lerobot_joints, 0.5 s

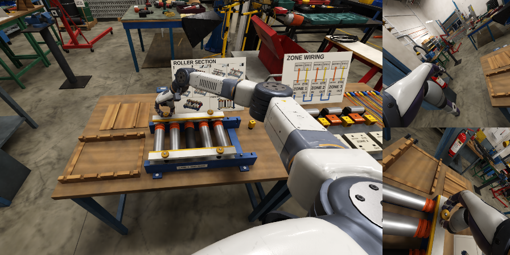R joints 75 35 -82 59 100 -52 -37, 699 -197 134, 0 -1 -100, 60 80 -1, 24, tips 15 28 124, 24 66 125, 6 68 125, -10 40 64, -22 40 57. L joints 117 97 -77 129 79 -71 34, 441 395 485, 42 0 -91, -91 0 -42, 96, tips 15 12 123, 21 -106 124, 4 -106 125, -13 -107 122, -28 -104 102. Torso joints 795. Base. Camera 121 -37 657, 61 -31 -72, -45 -89 0
{"right_j1.pos": 74.8, "right_j2.pos": 34.6, "right_j3.pos": -81.9, "right_j4.pos": 59.5, "right_j5.pos": 100.5, "right_j6.pos": -51.9, "right_j7.pos": -36.7, "right_grip.pos": 25, "right_thumb_x.pos": 14.5, "right_thumb_y.pos": 27.9, "right_thumb_z.pos": 124.0, "right_index_x.pos": 23.8, "right_index_y.pos": 65.8, "right_index_z.pos": 125.3, "right_middle_x.pos": 5.9, "right_middle_y.pos": 68.1, "right_middle_z.pos": 124.9, "right_ring_x.pos": -10.1, "right_ring_y.pos": 40.3, "right_ring_z.pos": 63.6, "right_little_x.pos": -21.6, "right_little_y.pos": 39.6, "right_little_z.pos": 57.1, "left_j1.pos": 117.2, "left_j2.pos": 97.3, "left_j3.pos": -76.8, "left_j4.pos": 129.4, "left_j5.pos": 79.5, "left_j6.pos": -70.8, "left_j7.pos": 34.3, "left_grip.pos": 100, "left_thumb_x.pos": 15.0, "left_thumb_y.pos": 12.0, "left_thumb_z.pos": 123.1, "left_index_x.pos": 21.1, "left_index_y.pos": -105.7, "left_index_z.pos": 124.2, "left_middle_x.pos": 4.0, "left_middle_y.pos": -106.2, "left_middle_z.pos": 125.3, "left_ring_x.pos": -12.6, "left_ring_y.pos": -106.9, "left_ring_z.pos": 121.5, "left_little_x.pos": -28.2, "left_little_y.pos": -104.4, "left_little_z.pos": 102.2, "t1.pos": 795.2, "forward.pos": 0.0, "left.pos": 0.0, "turn_left.pos": 0.0}

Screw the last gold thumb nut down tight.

{"right_j1.pos": 79.7, "right_j2.pos": 37.9, "right_j3.pos": -93.6, "right_j4.pos": 77.1, "right_j5.pos": 61.1, "right_j6.pos": -47.6, "right_j7.pos": 39.7, "right_grip.pos": 9, "right_thumb_x.pos": 16.7, "right_thumb_y.pos": 39.2, "right_thumb_z.pos": 121.4, "right_index_x.pos": 22.9, "right_index_y.pos": 57.2, "right_index_z.pos": 123.6, "right_middle_x.pos": 6.0, "right_middle_y.pos": 61.0, "right_middle_z.pos": 123.1, "right_ring_x.pos": -10.1, "right_ring_y.pos": 40.4, "right_ring_z.pos": 59.0, "right_little_x.pos": -21.2, "right_little_y.pos": 40.3, "right_little_z.pos": 53.3, "left_j1.pos": 117.2, "left_j2.pos": 97.4, "left_j3.pos": -76.7, "left_j4.pos": 129.5, "left_j5.pos": 79.5, "left_j6.pos": -70.9, "left_j7.pos": 34.4, "left_grip.pos": 100, "left_thumb_x.pos": 15.0, "left_thumb_y.pos": 12.0, "left_thumb_z.pos": 123.1, "left_index_x.pos": 21.1, "left_index_y.pos": -105.6, "left_index_z.pos": 124.2, "left_middle_x.pos": 4.0, "left_middle_y.pos": -106.2, "left_middle_z.pos": 125.3, "left_ring_x.pos": -12.6, "left_ring_y.pos": -106.9, "left_ring_z.pos": 121.5, "left_little_x.pos": -28.2, "left_little_y.pos": -104.4, "left_little_z.pos": 102.2, "t1.pos": 795.5, "forward.pos": 0.0, "left.pos": 0.1, "turn_left.pos": 0.0}
